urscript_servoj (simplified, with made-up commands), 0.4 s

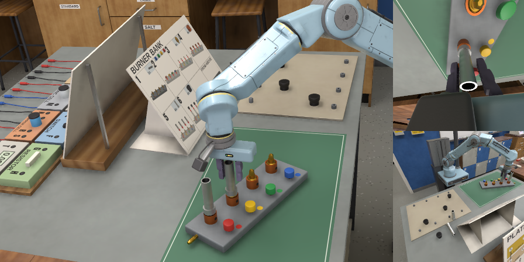R joints -23 48 19 72 -36 73 116, 585 339 110, 0 0 -100, -100 5 0, 31. Torso joints 518. Base. Camera 262 1320 860, 31 -80 -52, -95 -30 -11
servoj([-0.3990, 0.8451, 0.3297, 1.2563, -0.6337, 1.2778, 2.0198])
rq_move(144)
set_torso([0.518])
set_base([0.000, 0.000, 0.0000])

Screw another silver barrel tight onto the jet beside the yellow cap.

servoj([-0.3762, 0.8595, 0.3911, 1.2459, -0.6939, 1.2963, 1.7391])
